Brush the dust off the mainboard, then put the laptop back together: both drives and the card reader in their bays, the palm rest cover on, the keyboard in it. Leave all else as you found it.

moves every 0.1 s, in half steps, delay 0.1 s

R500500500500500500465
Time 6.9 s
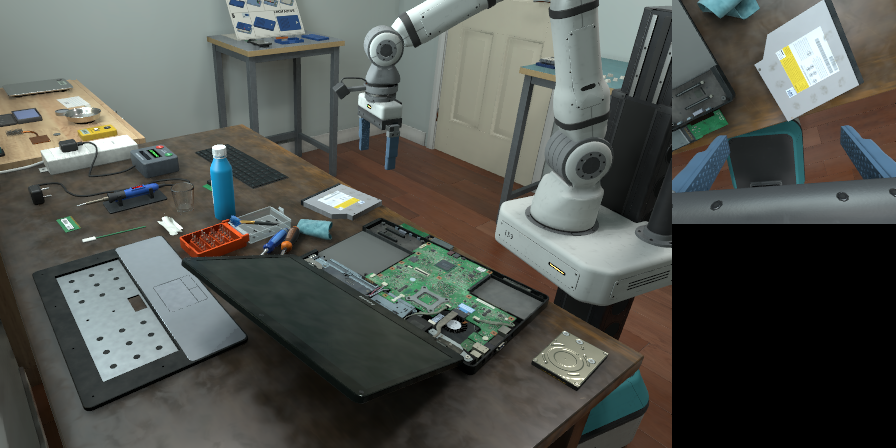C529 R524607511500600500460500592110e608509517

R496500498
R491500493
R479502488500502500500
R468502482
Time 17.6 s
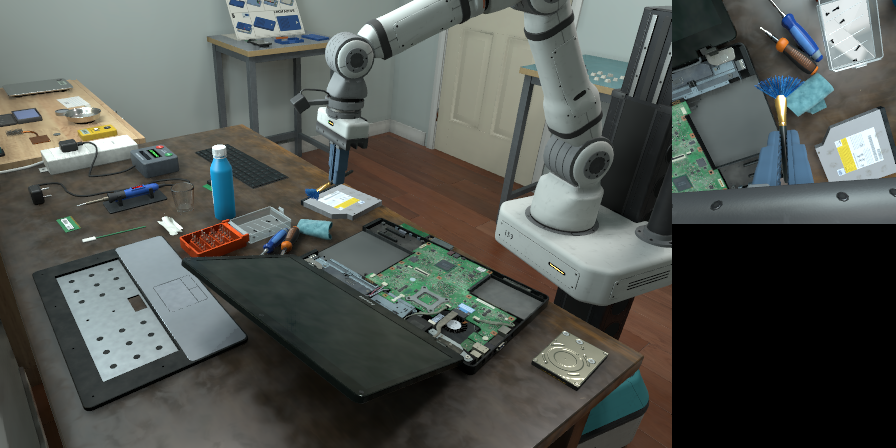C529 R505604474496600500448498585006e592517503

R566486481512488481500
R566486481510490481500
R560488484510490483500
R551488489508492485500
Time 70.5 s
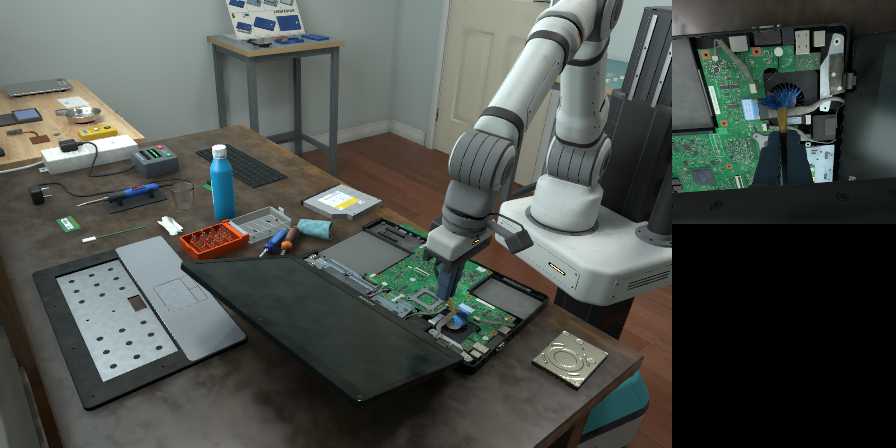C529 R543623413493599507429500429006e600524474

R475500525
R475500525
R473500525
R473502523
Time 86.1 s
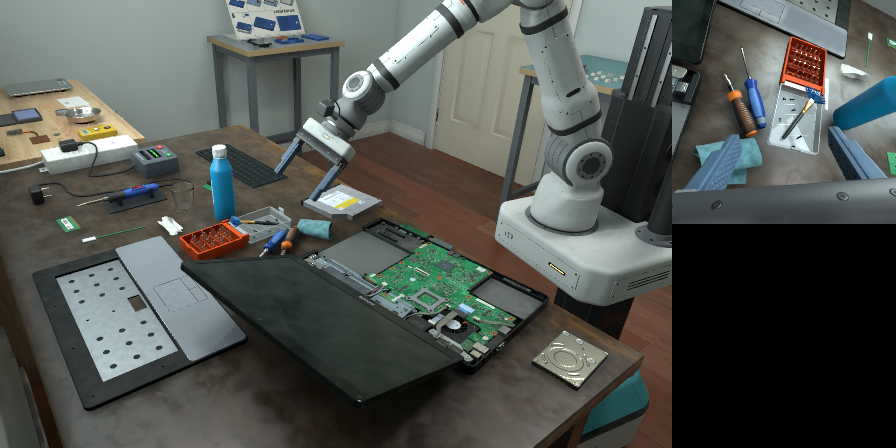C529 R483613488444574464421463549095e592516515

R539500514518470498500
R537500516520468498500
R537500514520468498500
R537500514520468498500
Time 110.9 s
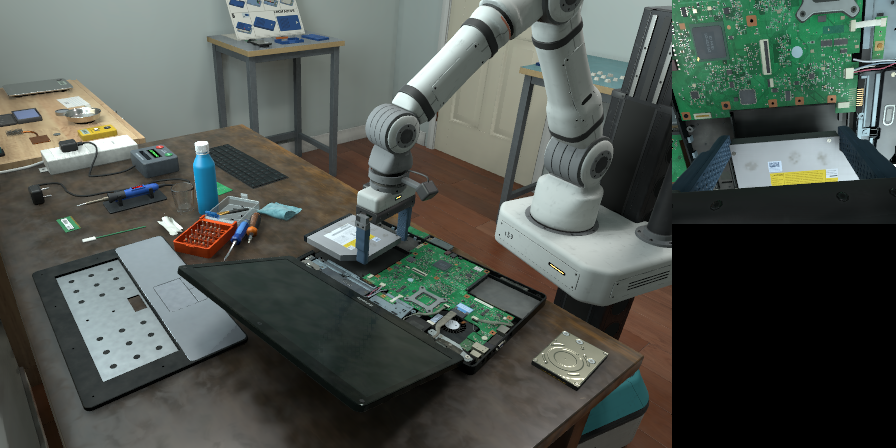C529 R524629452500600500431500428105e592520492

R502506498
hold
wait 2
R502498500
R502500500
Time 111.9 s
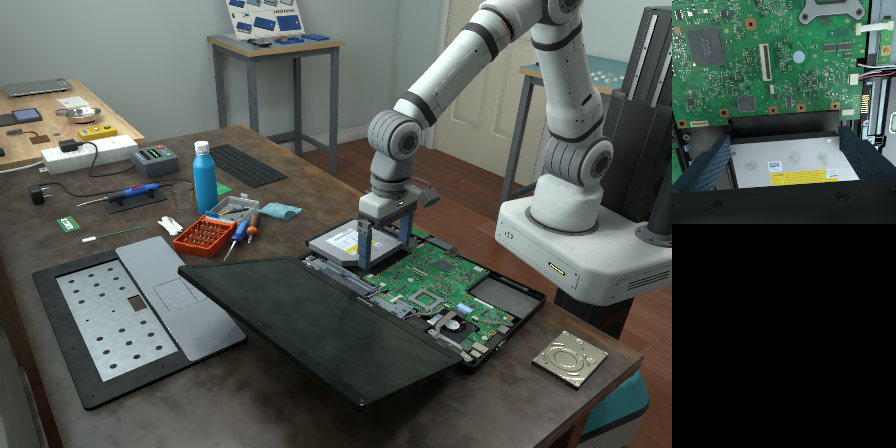C529 R525631452500600500430500428105e591521491

hold
hold
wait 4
R502498502
hold
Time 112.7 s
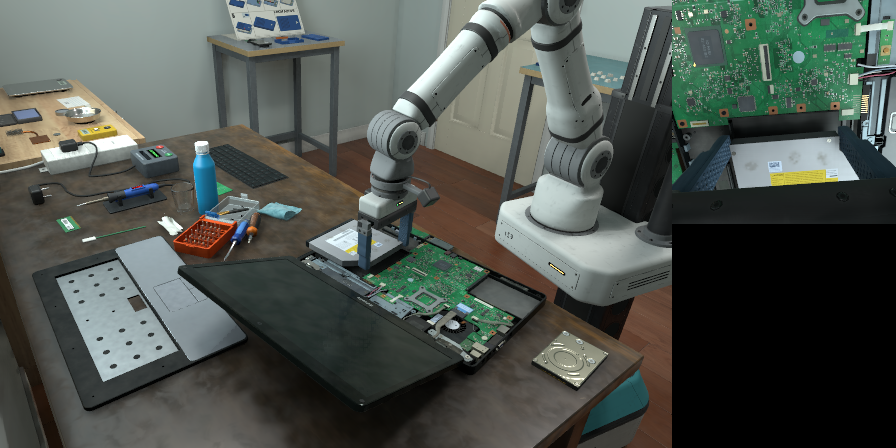C529 R525631452500600500430500428105e591521492

hold
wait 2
R500500500
R500502498
R500504498
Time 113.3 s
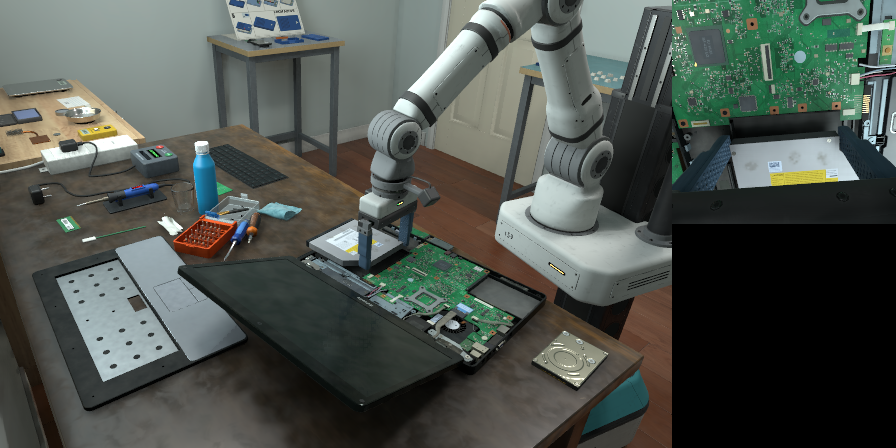C529 R525631452500600500431500428105e591521491

R500504500
R500504502
R500504500
R500506500
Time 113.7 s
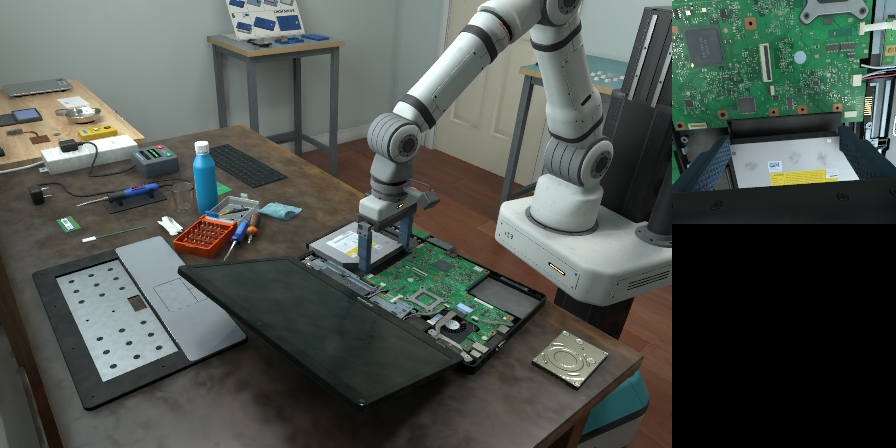C529 R525633452500600500431500428105e591521491

R500506500
hold
R500498500
hold
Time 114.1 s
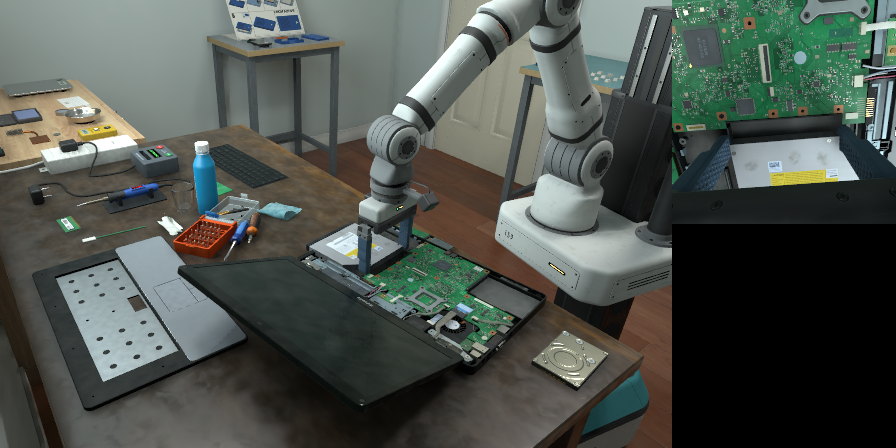C529 R525633452500600500430500428105e590521491

hold
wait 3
R500500500500502500514
hold
R500498500
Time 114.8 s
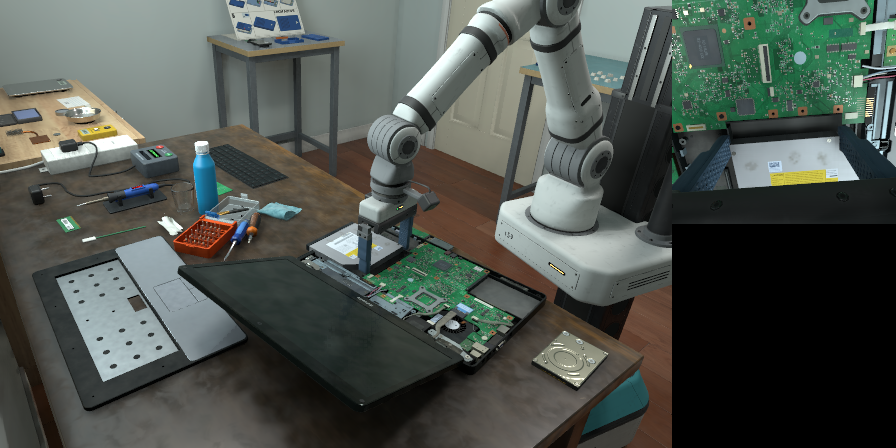C529 R525633452500600500430500429105e590521491

hold
hold
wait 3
R500498502
R500496502
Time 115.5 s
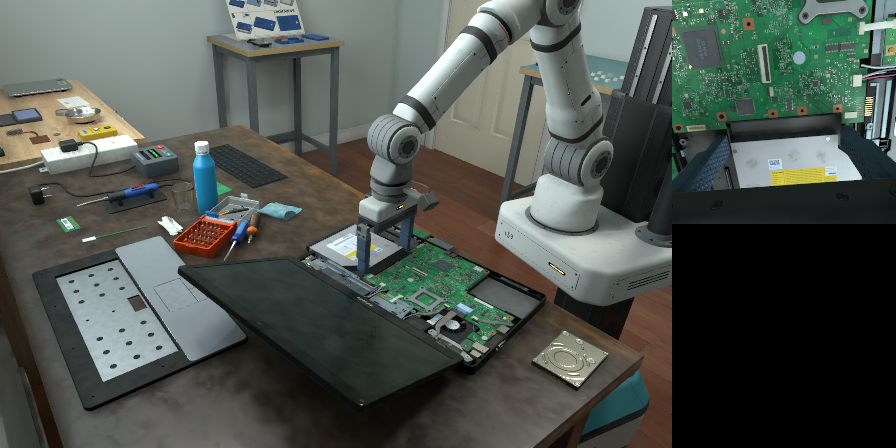C529 R525633452500600500430500429110e590521491

R500492500
R500490498
R502486498
R502484500
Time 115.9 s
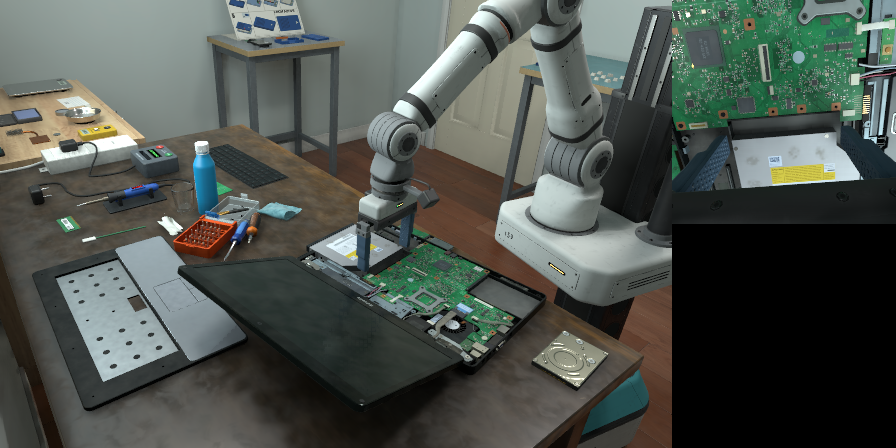C529 R525631452500600500430500429110e591520492

R500486500
R498488500
R500492500
R502494502
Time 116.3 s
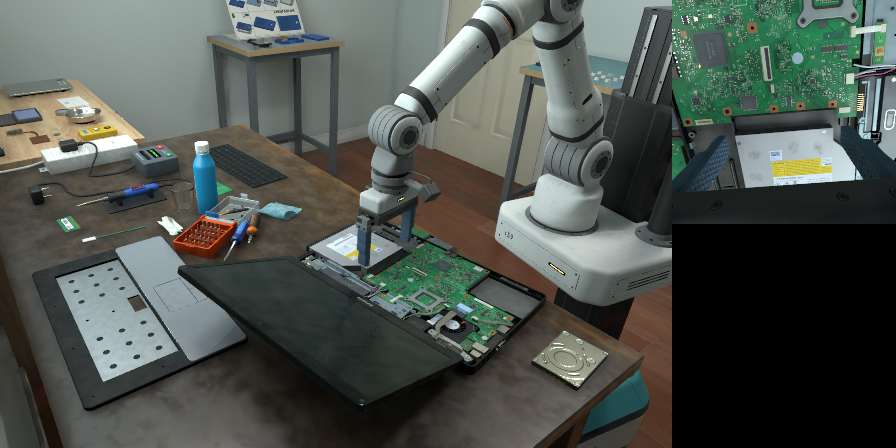C529 R525628452500600500430500429110e592520492

hold
hold
hold
R494500503500498500460
R487498509500498500460
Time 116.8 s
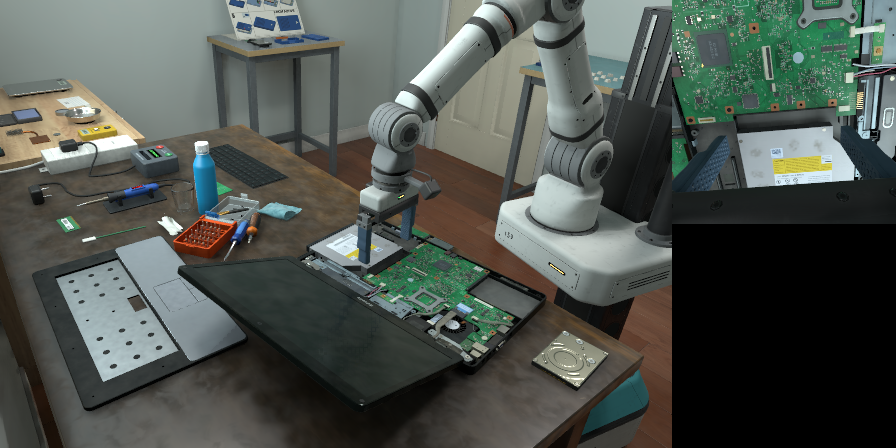C529 R525628452500600500430500429110e592520492

R480498516500500500460
R471498523500500500462
R463500530
R456500534
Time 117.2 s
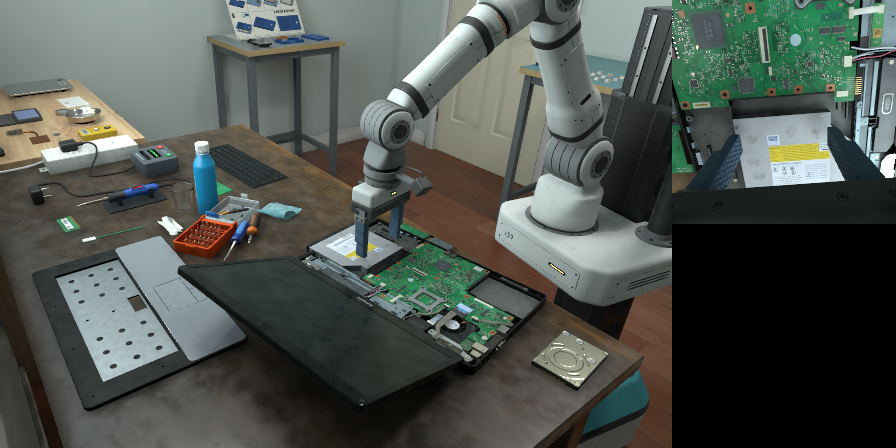C529 R519628456500600500430500428075e589521494

R454498535
R454498537
R454498537
R456498536
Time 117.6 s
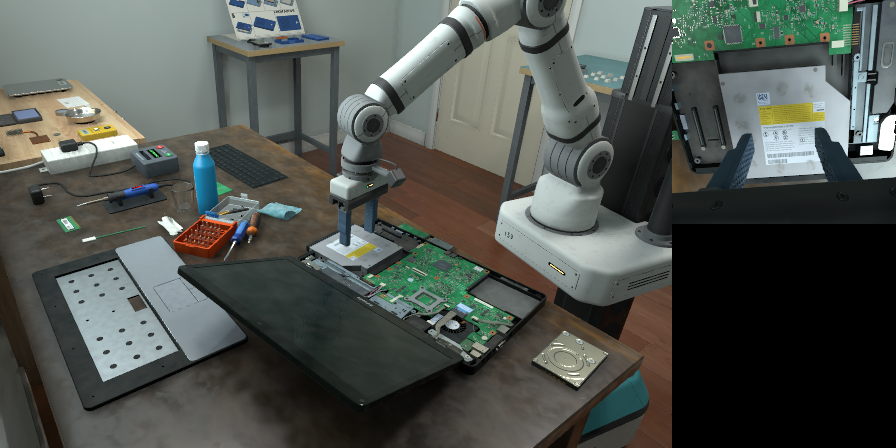C529 R509627464500600500431500428060e583524496

R458500534
R460500532
R467504529
R473506525
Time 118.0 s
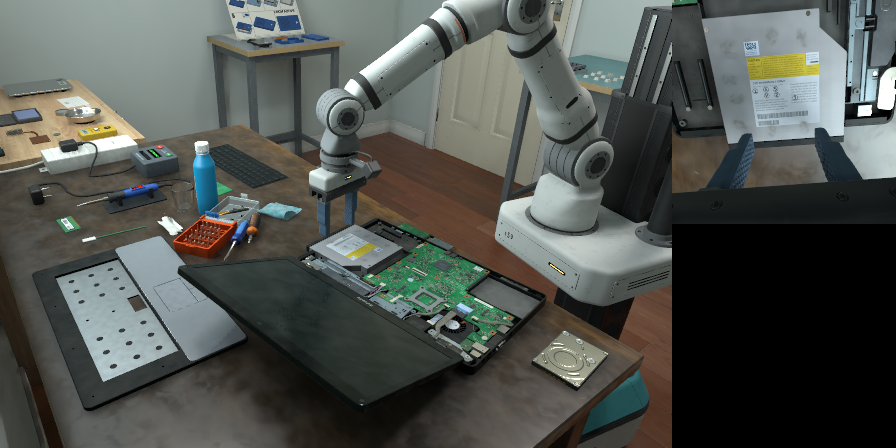C529 R500627471500600500430500428060e578527499

R480512520
R485516512
R491520507
R495520506
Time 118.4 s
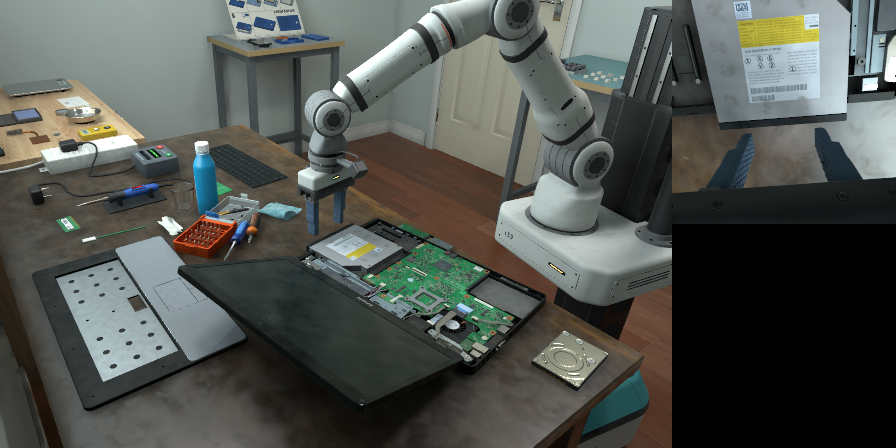C529 R496630475500600500431500428060e575529499

R498520504
R498518500
R500512500
R502506500
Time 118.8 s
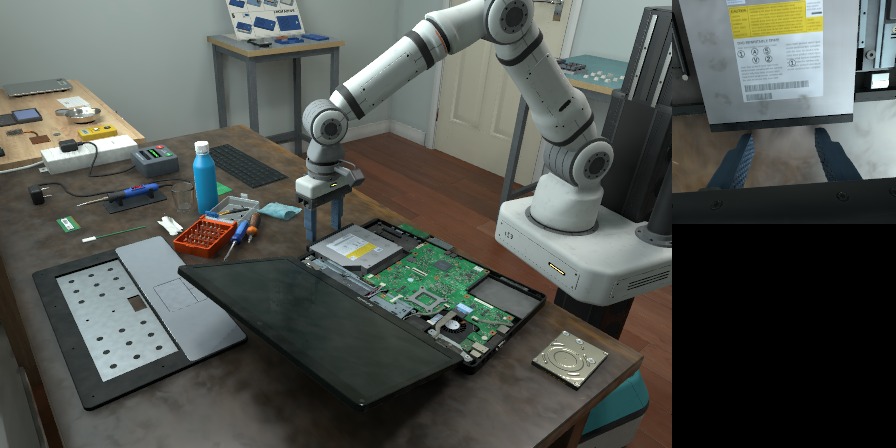C529 R496635475500600500431500428060e573531499

hold
hold
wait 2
R502500498
R507500495
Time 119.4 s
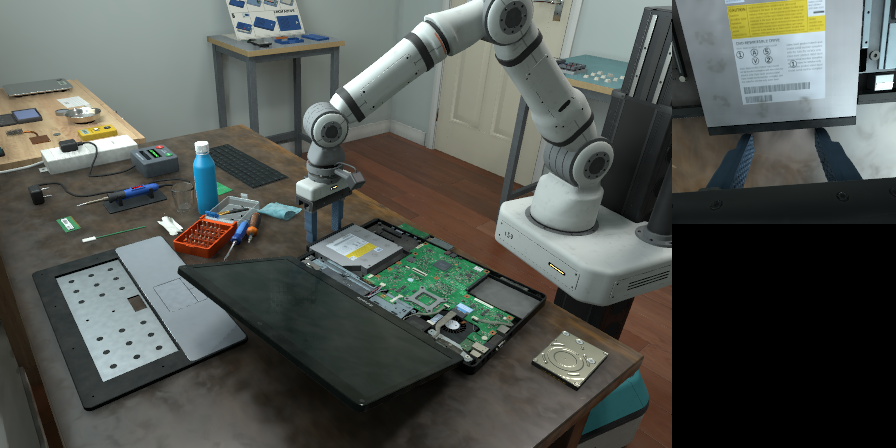C529 R496635475500600500431500428060e573530499

R507498493
R507498495
R507500495
R509500495
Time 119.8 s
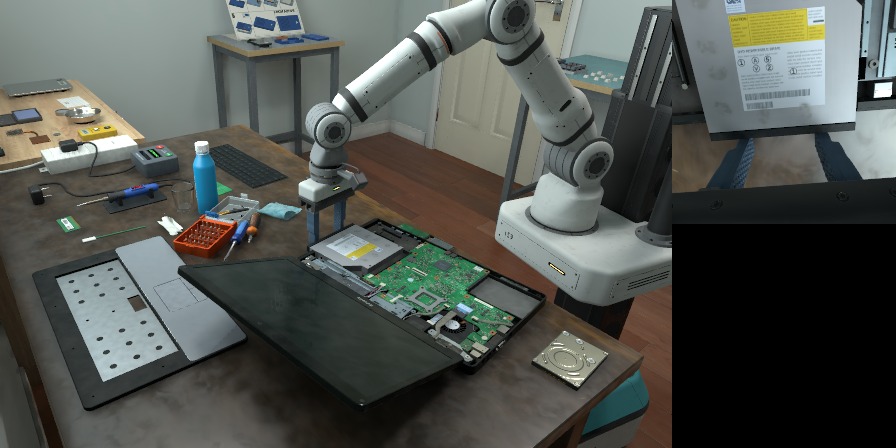C529 R497635474500600500430500428060e574530499

R507500493
R507500493
R507500495
R507500495
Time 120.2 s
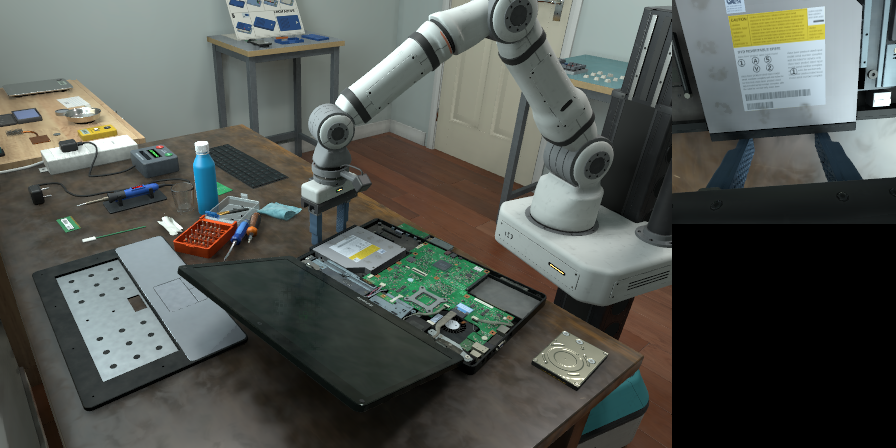C529 R499635472500600500431500428060e575529498

R507500495
R507500495
R507500495
R507500495
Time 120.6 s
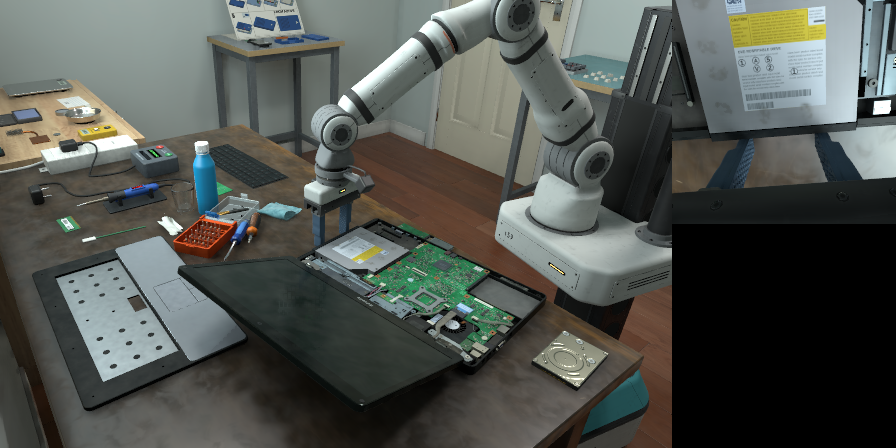C529 R500635471500600500430500428060e576529498

R505500494
R504500496
hold
R500500500
hold
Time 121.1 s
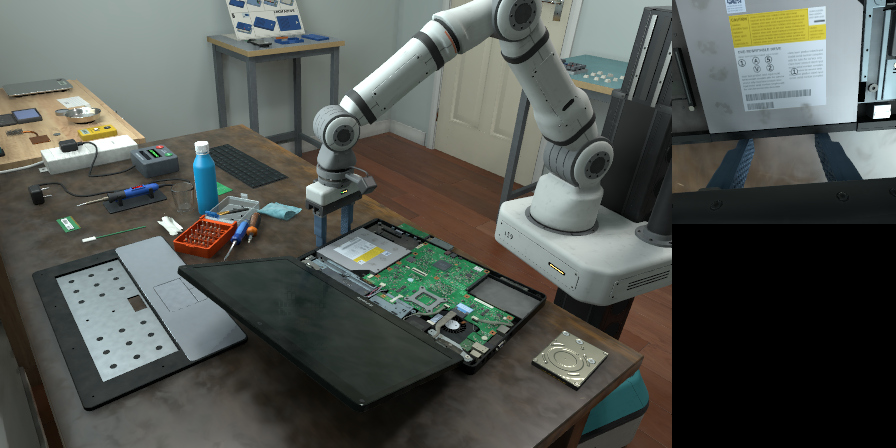C529 R501635471500600500430500428060e576529497

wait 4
R500498500
R498496500
R498492502
R500486502500502500500
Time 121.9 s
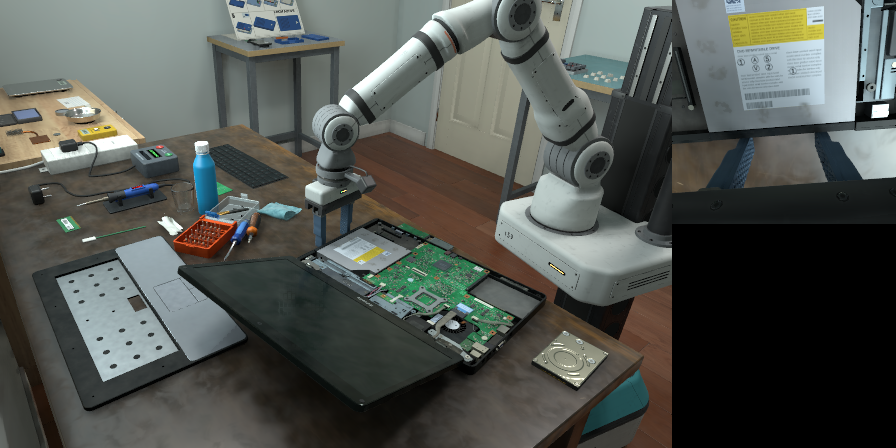C529 R500634471500600500431500428060e576529498

R502478500
R506470497498506500500
R515462494498508500500
R529456489500512500500
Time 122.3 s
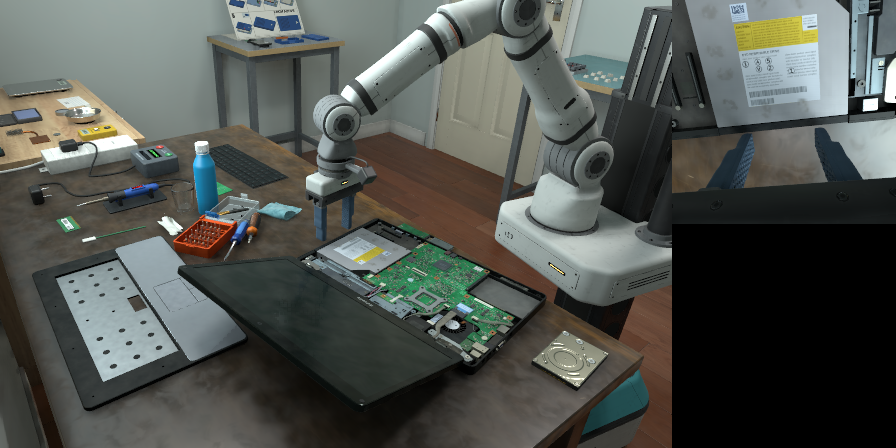C529 R502628470500600499428500431060e579526498

R540452484500516500528
R547460477500520500500
R551470471498524498500
R558482464498528498500
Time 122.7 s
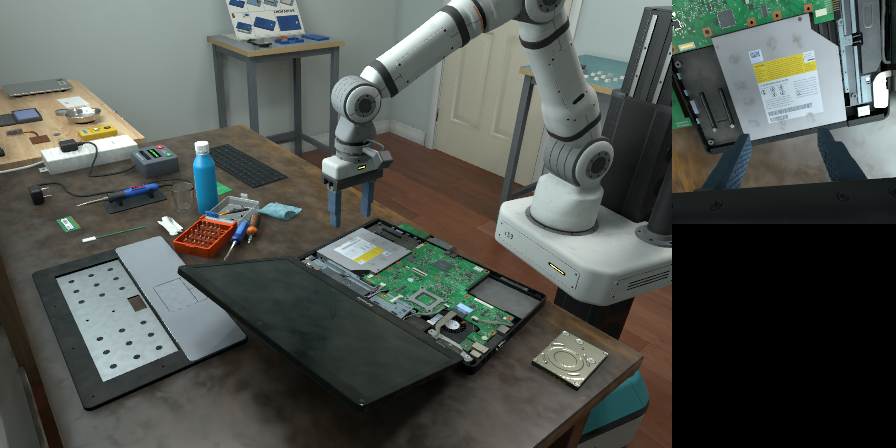C529 R512620465500600499418499442074e589520499

R563488460498530500500
R567490455496532500500
R569492453496534498500
R569494455496534498500
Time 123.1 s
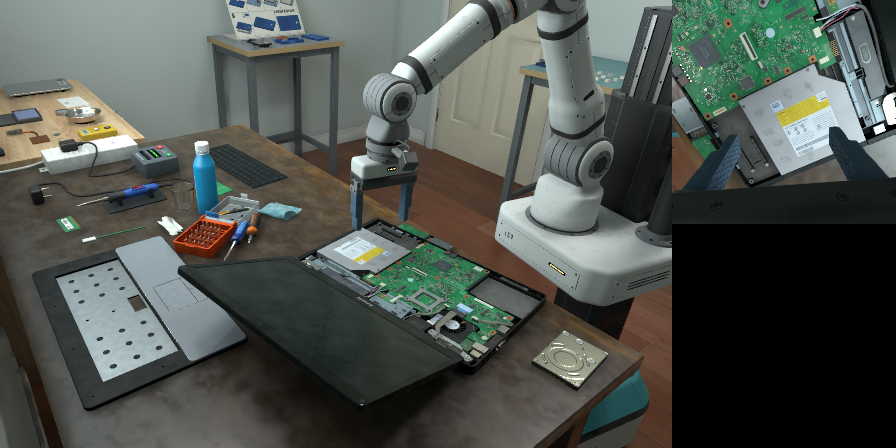C529 R526618456500600497407499464088e598515498

R567494455496532500500
R567492455496532500500
R567492455496534498500
R565492453496534498500
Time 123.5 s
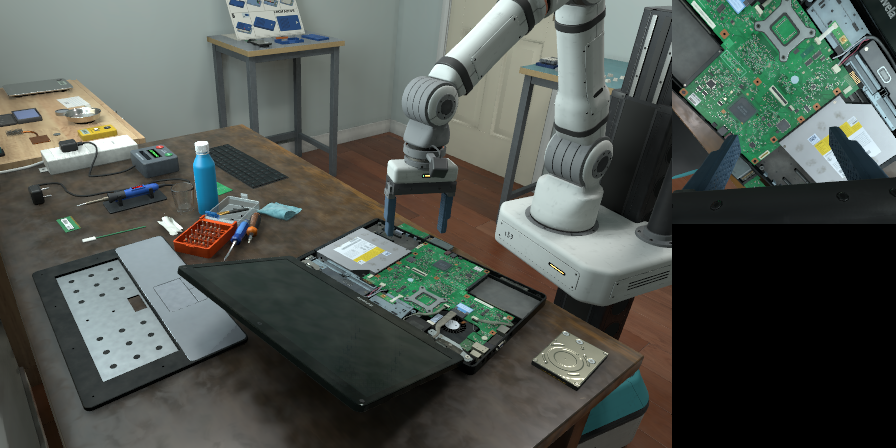C529 R541616446499600494401498489088e607512497

R565492453496534500500
R565494453496534500500
R565496453494532497500
R565498453494532497500
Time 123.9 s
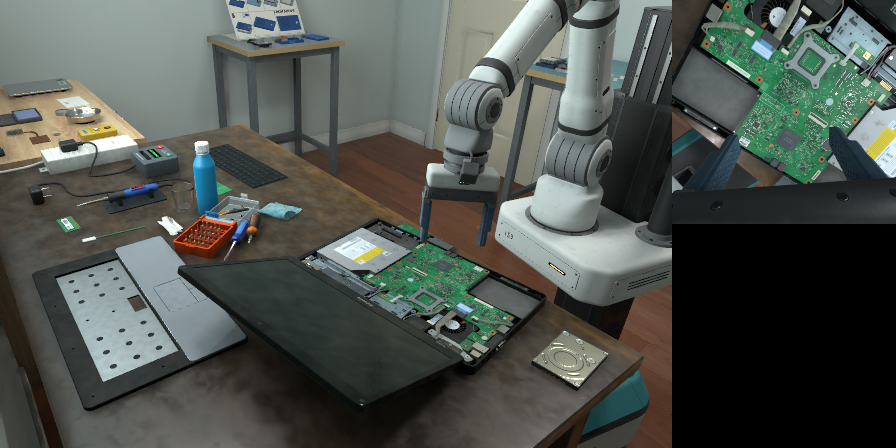C529 R555615436498600492401499514088e614510497

R565496455496534500500
R561496454496532500500
R557500454496528500500
R555506454496526500500
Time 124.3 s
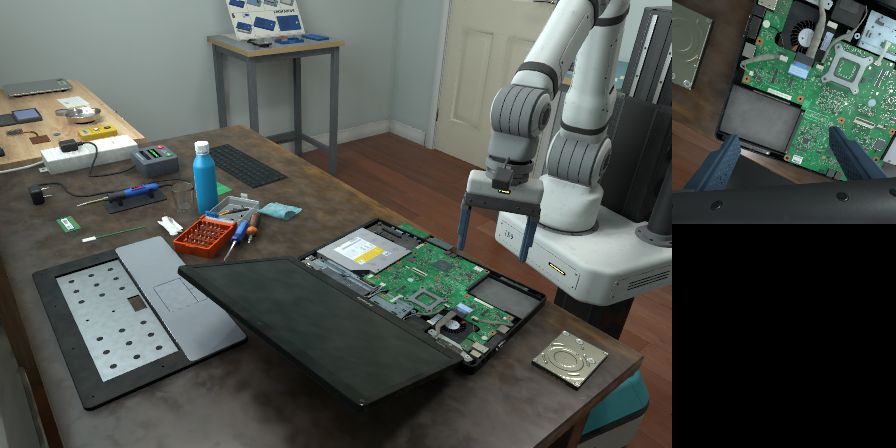C529 R569615426495599490407499537088e620509496

R553510451496524500500
R548512451496524500500
R544514450498524502500
R544514450498522502500
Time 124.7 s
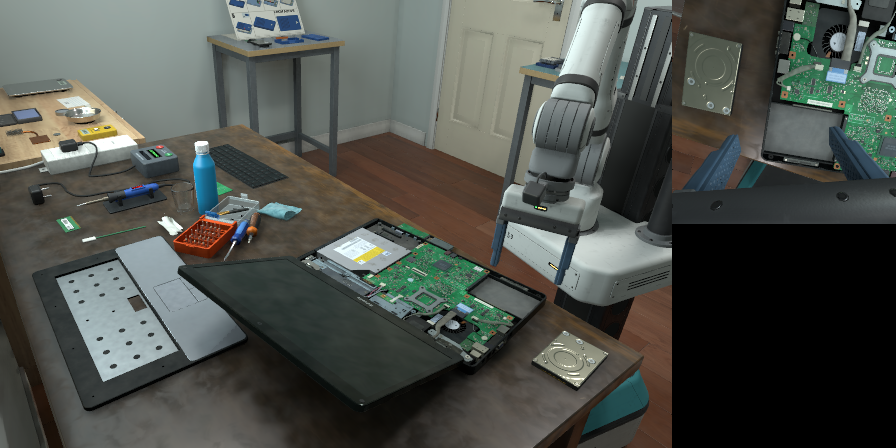C529 R579617415492599489416499554088e622510491

R543514452496522502500
R541514454496522502500
R541514456496522502500
R538514460496520502500
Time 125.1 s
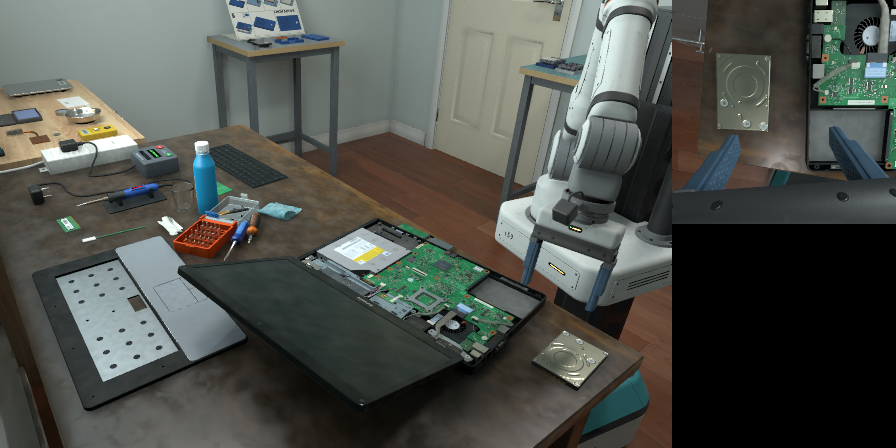C529 R589620405489599488426500567088e624512485

R534510467498516500500
R525506475498512500500
R516506484
R507502491498502500500
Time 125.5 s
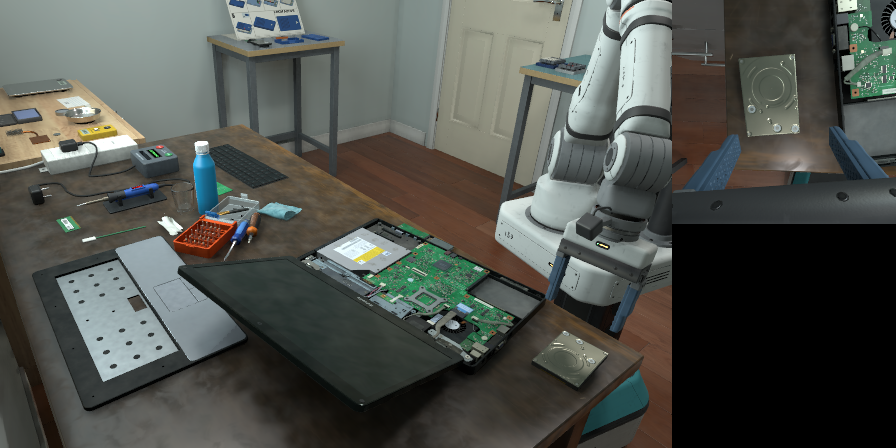C529 R594622399487598488432500574088e625514481

R502500496500502500500
hold
hold
R496502500
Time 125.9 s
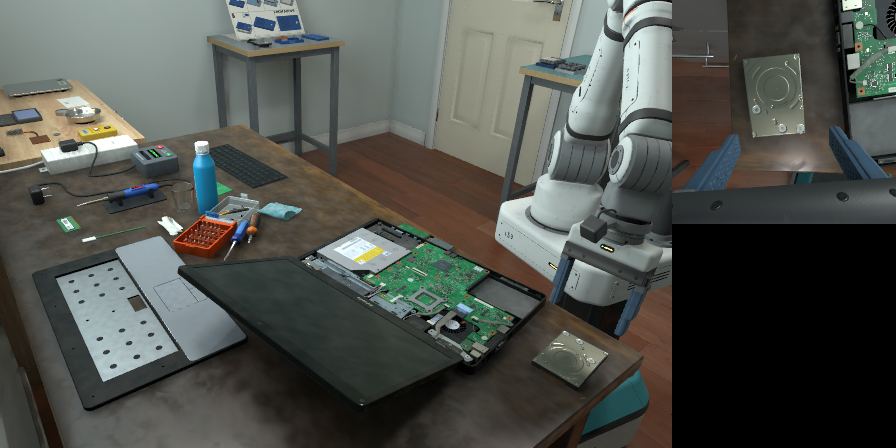C529 R595622399487598488433500574088e625514480

R494506495502500496500
R491512489505500494500
R486516482507500493500
R482518478509500491500
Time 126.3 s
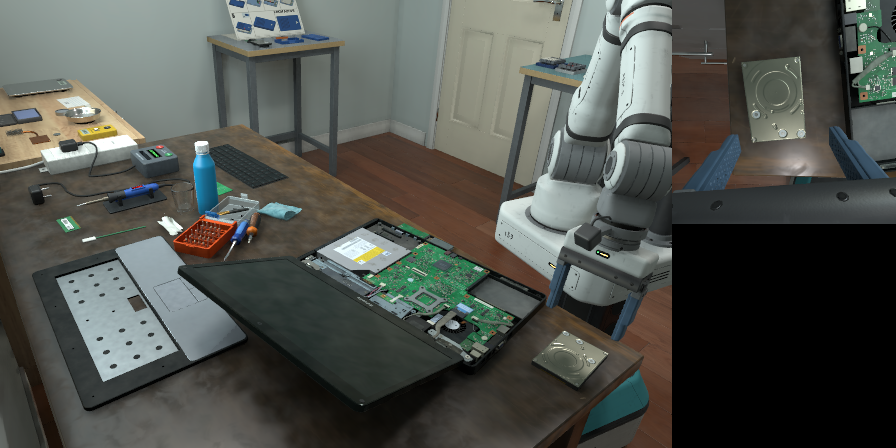C529 R592625397491599491433500574088e623516476

R480522476509498489500
R482522478509500489500
R486516482507500491500
R489510487505500494500
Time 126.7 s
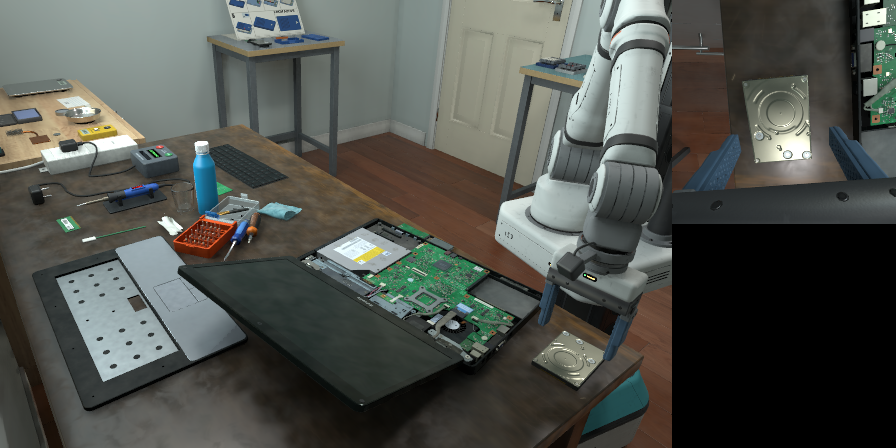C529 R589629392499600498433501574088e618522467

R493506491504500496500
R498504496502500498500
hold
hold
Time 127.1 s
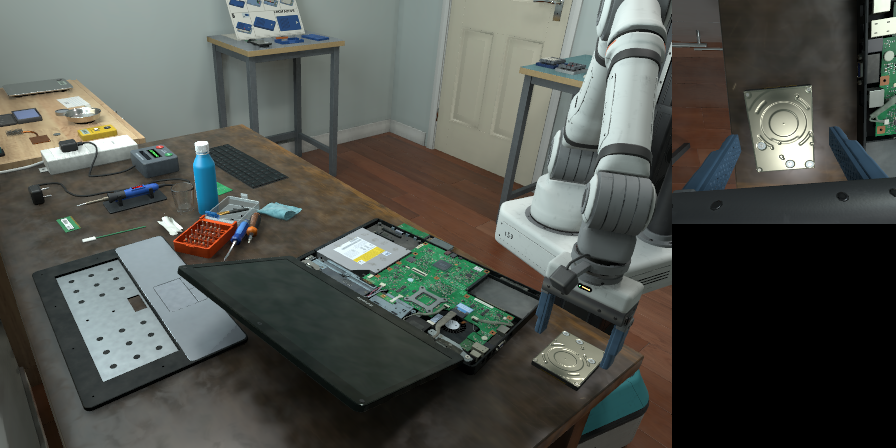C529 R588630391500600500433500574088e616523465

hold
R500502500
R500504500
R500510498
R500514498
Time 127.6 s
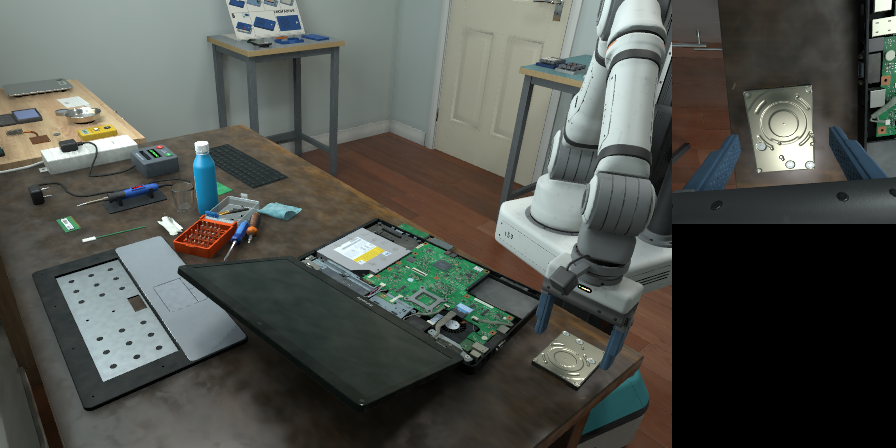C529 R588631391500600500433500574088e616524465

R502516498
R502516500
R502516500
R502512500
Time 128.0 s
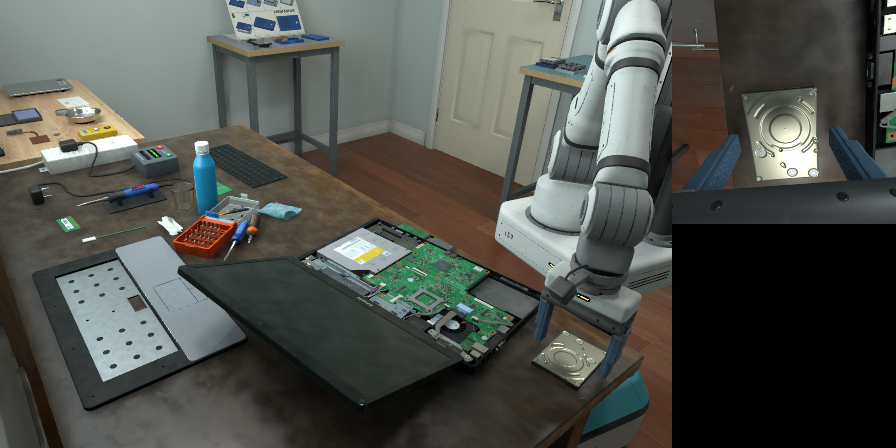C529 R588635390500600500433500574088e616525463

R500508498
R500506500
hold
R500500500
